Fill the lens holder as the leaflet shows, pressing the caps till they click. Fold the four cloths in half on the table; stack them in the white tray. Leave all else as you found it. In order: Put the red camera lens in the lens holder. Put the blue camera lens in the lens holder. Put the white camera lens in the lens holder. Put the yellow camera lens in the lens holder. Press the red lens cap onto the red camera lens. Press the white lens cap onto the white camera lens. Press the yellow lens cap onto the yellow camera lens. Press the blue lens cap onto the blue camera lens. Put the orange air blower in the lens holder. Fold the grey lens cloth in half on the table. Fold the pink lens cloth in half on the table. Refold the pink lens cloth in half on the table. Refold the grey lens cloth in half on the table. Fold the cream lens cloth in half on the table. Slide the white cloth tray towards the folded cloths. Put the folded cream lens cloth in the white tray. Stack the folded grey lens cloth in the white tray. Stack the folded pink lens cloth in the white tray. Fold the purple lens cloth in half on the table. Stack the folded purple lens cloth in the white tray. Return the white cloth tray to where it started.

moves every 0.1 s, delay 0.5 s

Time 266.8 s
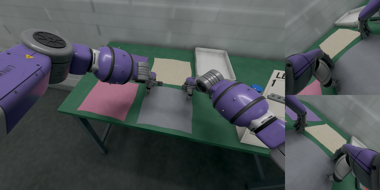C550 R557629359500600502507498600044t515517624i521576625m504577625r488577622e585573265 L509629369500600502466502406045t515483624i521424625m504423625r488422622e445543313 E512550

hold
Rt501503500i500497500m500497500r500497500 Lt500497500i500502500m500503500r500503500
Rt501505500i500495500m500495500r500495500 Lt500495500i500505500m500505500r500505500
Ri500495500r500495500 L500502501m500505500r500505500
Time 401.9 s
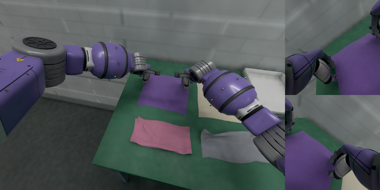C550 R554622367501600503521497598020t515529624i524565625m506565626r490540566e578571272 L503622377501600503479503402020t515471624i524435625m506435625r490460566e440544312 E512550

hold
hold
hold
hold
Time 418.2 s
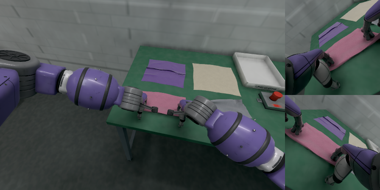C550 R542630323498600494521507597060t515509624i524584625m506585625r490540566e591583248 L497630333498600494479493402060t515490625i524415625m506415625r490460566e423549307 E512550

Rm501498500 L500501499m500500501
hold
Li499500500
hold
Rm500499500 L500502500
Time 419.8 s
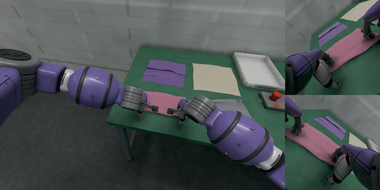C550 R542630326498600493521507597058t515509624i524582625m506583625r490540566e590583250 L497630336498600493479493402059t515490625i524417625m507416625r490460566e424548308 E512550

R501501508 L501503508i501497500
R501501506m500503500 L501503506
Ri501502499 Li501496499
Rm501503500
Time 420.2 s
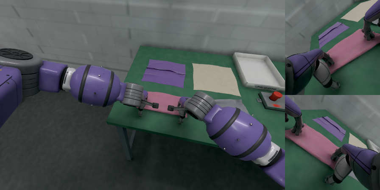C550 R543630329498600494521507597059t515509624i523584626m506584625r490540566e589582251 L498630339498600493479493402059t515490625i523417626m507416625r490460566e425548308 E512550

hold
Li500498500
Ri500499501 L499502501
Rm500502501 Li499500500
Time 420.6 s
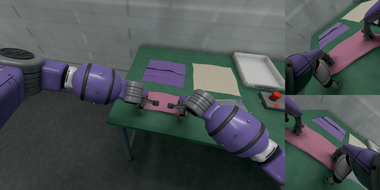C550 R543630331499600494521507597060t515509624i523585625m506585625r490540566e588582252 L499630341498600494479493402059t515490625i524416626m506416625r490460566e426548308 E512550

Lm500496501
Ri500499500
Ri500499500 Li500501500
R501499501 L499500501
R500493501i500499500 L500494501i500502500e499493502
R502488505 L501488504500500500500m501496500e500490503
R506488513501500500500m500499500 L504488510501500499500m500501499
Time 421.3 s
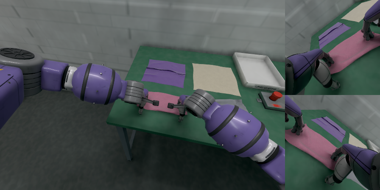C550 R543630331499600494521507597060t515509624i524585626m507585625r490540566e588582252 L498630341498600494479493402060t515490625i523414625m506416625r490460566e426548308 E512550

R510491520502500500500 L507491515502500499500m500503499
R510492523502500499500e500491511 L508493517502500500500
R511493524502500499500m500499500 L508492518502500500500
R511492523503500500500 L508492518502500499500
R512492522503500500500 L508493518503500499500
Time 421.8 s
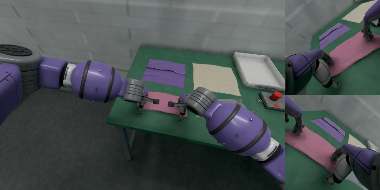C550 R544626332499600494521507597061t515509624i524584626m507586626r490540566e589580254 L499626342498600494479494402061t515490625i523415625m506412626r490460566e426545309 E512550

R512492522503500499500 L508493518
R509494519 L507494515502500500500
R504498510501500500500 L504497508
hold
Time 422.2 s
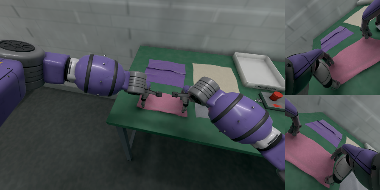C550 R548623342500600496521504598060t515509624i524584626m507585626r490540566e588577258 L502623349499600496479496402060t515490625i523416625m506415625r490460566e429544310 E512550

hold
hold
hold
R500500500
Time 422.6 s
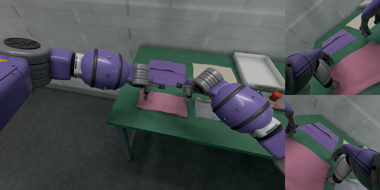C550 R553620350500600500521500598060t515509624i524584626m507585626r490540566e587575262 L505620356500600499479499402060t515490625i523416625m506415625r490460566e433544311 E512550

B501497500
B501492500
B501487500
B501483500
B501479500
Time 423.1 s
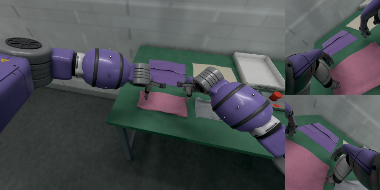C550 R553620351500600500521500598060t515509624i524584626m507585626r490540566e587575262 L505620356500600500479500402060t515490625i523416625m506415625r490460566e433544311 E512550

B502476500
B502472501
B503470501
B503467500
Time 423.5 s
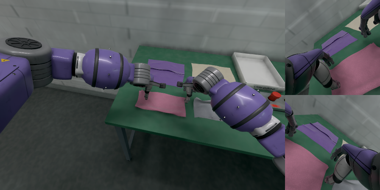C550 R553620351500600500521500598060t515509624i524584626m507585626r490540566e588575261 L505620356500600500479500402060t515490625i523416625m506415625r490460566e434544311 E512550

B503464500
B503463500
B503462501
B503461500
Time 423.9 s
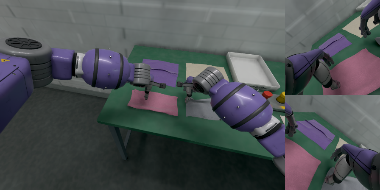C550 R553620351500600500521500598060t515509624i524584626m507585626r490540566e589575261 L505620356500600500479500402060t515490625i523416625m506415625r490460566e434544311 E512550

B503462500
B503463500
B503465501
B502466501
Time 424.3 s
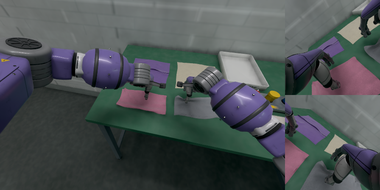C550 R553620351500600500521500598060t515509624i524584626m507585626r490540566e589575261 L505620356500600500479500402060t515490625i523416625m506415625r490460566e435544311 E512550

B502468500
B502471500
B502475500
B502478500
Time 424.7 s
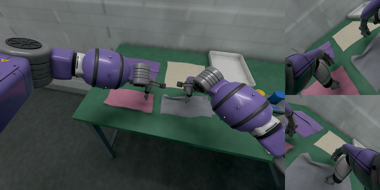C550 R553620351500600500521500598060t515509624i524584626m507585626r490540566e588575262 L505620356500600500479500402060t515490625i523416625m506415625r490460566e434544311 E512550

B502482500
B501486500
B501490501
B500495500
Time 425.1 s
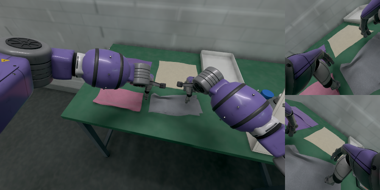C550 R553620351500600500521500598060t515509624i524584626m507585626r490540566e588575262 L505620356499600500479500402060t515490625i523416625m506415625r490460566e434544311 E512550

hold
hold
hold
hold
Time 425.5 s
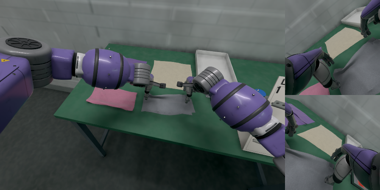C550 R553620351500600500521500598060t515509624i524584626m507585626r490540566e587575262 L505620356499600500479500402060t515490625i523416625m506415625r490460566e433544311 E512550

hold
R502505507500496500500t500505500i500495500m500494500 L501504501500496500500t500497499i500505500m500505500
R503510514501492500500t500511500i500489500m500488500 L502508502501493500500
R505512517501491500500t500512500i500488500m500488500 L502511503501492500500t500496500i500505500m500505500
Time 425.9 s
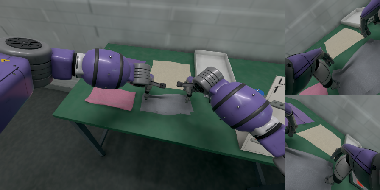C550 R553620351500600500521500598060t515509624i524584626m507585626r490540566e587575262 L505620356500600500479500402060t515490625i523416625m506415625r490460566e433544311 E512550

R506511515501492500500t500504500i500498500m500497499 L501511504501492500500t500496500i500505500m500505500
R503509509501495500500t501519496i499491498m499491497r500500498 L500510502501495500500t500496500
R500509503t500502500i500498500m500498500r500500501 L500509500t499500500i500500501m500500501
R500509499t501510498i499492499m500493499r500500499 L499508500t500489499i500505500m500505499r500500499
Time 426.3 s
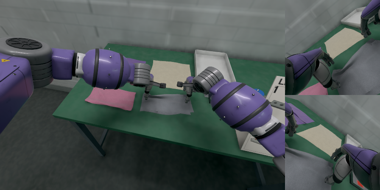C550 R553621353500600500518500598055t515511624i524581626m507582626r490540566e586575263 L505621356500600500483500401056t515489624i523418625m506418625r490460566e434546311 E512550

R501509499t500494502i500502501m500502501r500500501 L499508500t500499500i500501500m500501500r500500499
R501509500 L500508500t500492499i500505499m500505499
R500509500 L501509499t500503500i500498500m500499500r500500501
R500505500 Lr500500501
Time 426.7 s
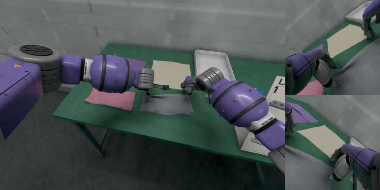C550 R555626358500600501508499600029t515527623i523571625m506571624r490540565e584575264 L506626357500600501492501400046t515484624i523424625m506423625r490460566e437549311 E512550

Rt500498500 L500502500
Lt500503501
Lt500503501
hold
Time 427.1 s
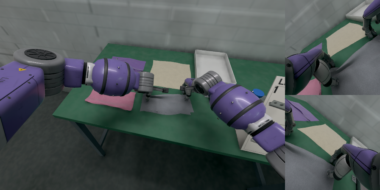C550 R555630358500600501508499600031t515524625i523571626m506571625r490540566e584576264 L506629357500600501492501400038t515479624i523426625m506426625r490460565e438551310 E512550

Rt500498500 Lt500503501
Rt500502500i500497500m500498500 Lt500499500i500503500m500502500
R500502500t500504500i500494500m500495500 Lt500496500i500505500m500504500
hold
Rt500505500i500494500m500495500 Lt500496500i500505500m500504500
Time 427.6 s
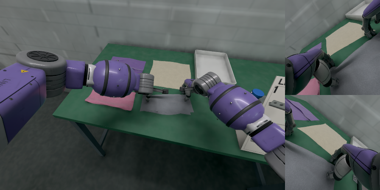C550 R555630358500600501508499600033t515523624i523571626m506571625r490540566e584576264 L506630358500600501492501400041t515481624i523424625m506425625r490460566e438551310 E512550

Rt500505500i500494500m500495500 Lt500496500i500505500m500504500
Rt500506500i500494500m500495500 L500501501500499500500t500495500i500505500m500504500
Rt500506500i500494500m500495500 Li500505500m500504500
Rt500507499i500494499m500495500 Lt500495500i500505500m500504500
R500502501t500508499i500494499m500495500 Lt500495500i500505500m500504501
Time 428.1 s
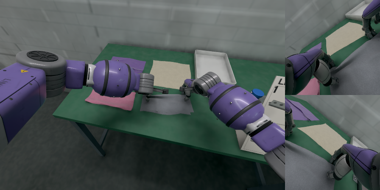C550 R555630358500600501508499600026t515525625i523565626m506566625r490540566e584576264 L506630357500600501492501400035t515479624i523429625m506429625r490460566e438551310 E512550

Rt500507499i500494499m500495500 L499500501t500494500i500505500m500504501
R500501501i500495500m500495500 Lt500494500i500505500m500505500
Rt501506500i500496500m500495500 Lt500494500i500506500m500506500
Rt501506500i500495500m500495500 L500500501t500494500i500506500m500506500
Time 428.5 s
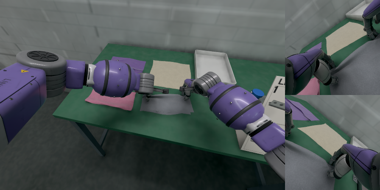C550 R555630358500600501508499600015t515529625i524558626m506560625r490540566e584576264 L506630357500600501493501400026t515476625i523435625m506434625r490460566e438551310 E512550

R501501500t501507500i500495499m500495500 Lt500493500i500506500m500505500
R501501500t501502499i500494499m500495500 Lt500493499i500506499m500506499
Rt501506499i499497499m500498499 Lt500493499i500507499m500506499
Rt502522492i496490496m499491495r500500499 Lt500494500i500506499m500505500
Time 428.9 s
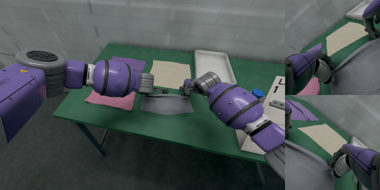C550 R555630358500600501508499600005t514533625i524553626m506554625r490540566e583576264 L506630357500600501492501400015t515470625i524441626m506439626r490460566e438551310 E512550

Rt505538482i494484492m498485489r500500497 Lt500495500i500505499m500505500
Rt507547472i492479488m498479485 Lm500506500
Rm498480486r500500497 Lt501494498i499502499m500502498
Rt507544473r500500497 Lt502477491i496510496m499510494r500500498
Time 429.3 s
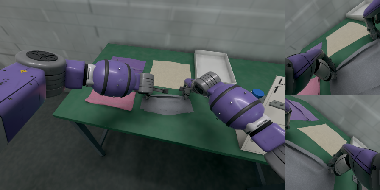C550 R555630358500600501508499600000t515534625i525549625m506550626r490540566e584576264 L505630357500600501493501400001t515463625i524448626m506446625r490460566e438551310 E512550

Ri492480489 Lt505461481i493518492m498517489r500500497
Rr500500497 Lt507452471i492524488m497523485
Rr500501497 Lr500500497
Ri492480489 Lr500500497
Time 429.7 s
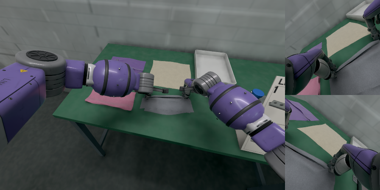C550 R555630358500600502508498600000t515539624i524547625m506550625r490540563e584576264 L506630358500600501493501400000t515463626i525450626m507448627r490460566e438551310 E512550

Rr500501498 Li492523488
Rr500501498 Lr500500497
R500501500 L500501500
R500497498r500501499 L500497499500501500500t507453471r500499497
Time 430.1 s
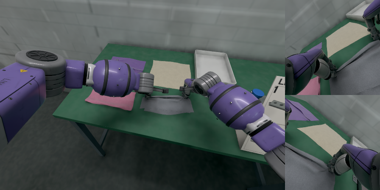C550 R555630358500600502508498600000t515539624i524547625m506550625r490541559e584576264 L506630357500600501492501400000t515462625i524450626m506449625r490460563e438551310 E512550

R500493496 L500493499m498519487
R500490495 L500490499r500499498e497491502
R500489495 L500489498i491524487r500499498
R500489496500501500500 L499489498
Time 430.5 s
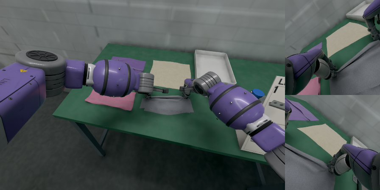C550 R555630358500600501508499600000t515539624i524547625m506550625r490542556e584576264 L506629357500600501492501400000t515461625i525450626m506452624r490460559e438551310 E512550

R500490496 L499490497500501500500r500499499
R500490496 L499490498r500499499
R500491495 L499490498500501500500
R500494497
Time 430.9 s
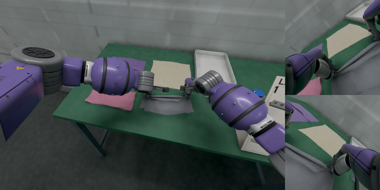C550 R555626356500600502508498600000t515540624i523546624m506550625r490543556e586575263 L506626357500600501492501400000t515460625i525450626m506452624r490458557e437548311 E512550

hold
hold
L500500500
hold
